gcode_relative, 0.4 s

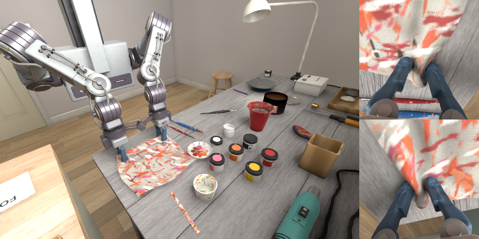R 412 -77 17, 0 0 -100, 100 0 0, 17. L 407 86 17, 0 0 -100, -100 0 0, 20. Base. Camera 897 -163 419, -70 49 -52, 60 80 -6

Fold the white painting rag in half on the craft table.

T1 G91 G1 X5.7 Y-0.1 Z-0.6 A-0.4 B0.2 C0.0 S8.2
T2 G91 G1 X5.6 Y0.0 Z-0.6 A0.0 B0.0 C0.0 S9.7
